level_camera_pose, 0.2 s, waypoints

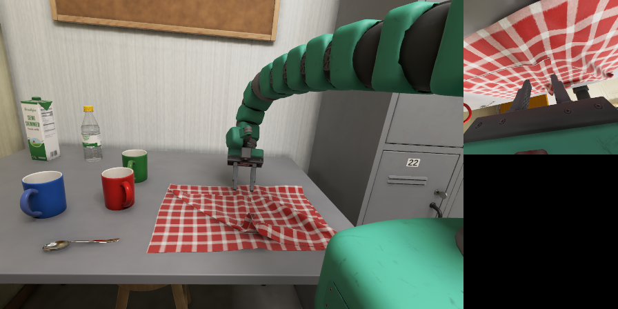R 60 316 664, -2 77 -63, 100 -1 -4, 40. Camera 362, 2 31 95, 100 -8 0
R515579416498577437600499496040

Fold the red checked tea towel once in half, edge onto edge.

R515580416498577436600499497040
